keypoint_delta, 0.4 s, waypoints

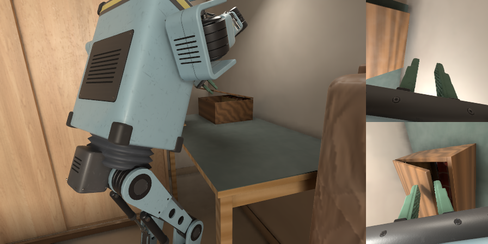R 166 98 1099, 69 71 17, -69 71 -17, 26. L 227 -178 1311, 57 81 14, 79 -59 19, 29. Base. Camera 1073, -1 24 97, 100 6 0

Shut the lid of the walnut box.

R490524496504491502513488504 L500500500 B500500500
